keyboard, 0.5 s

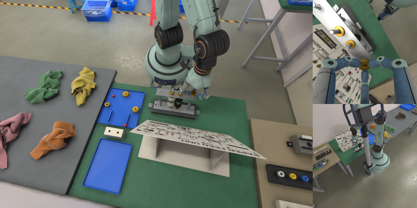R 150 541 347, 0 100 0, 98 0 21, 21, tips 0 -19 133, 16 9 133, -16 9 133. Base. Camera 1484, -2 88 48, 100 3 0

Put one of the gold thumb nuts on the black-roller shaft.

> f12 x15
